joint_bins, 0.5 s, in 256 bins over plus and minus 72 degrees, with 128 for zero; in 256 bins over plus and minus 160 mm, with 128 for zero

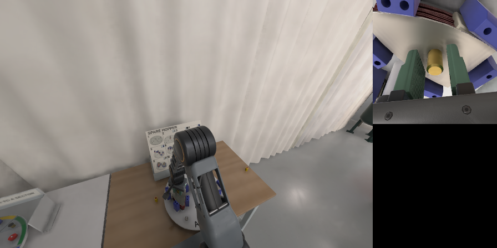R joints -3 33 125 0 22 -133, 419 17 917, -1 0 -100, 71 70 0, 30. Torso joints 594. Base. Camera 23 132 1643, 78 -33 -54, -39 -92 0

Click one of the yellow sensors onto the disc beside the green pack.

116 120 121 128 142 138 94 128 128 128 128
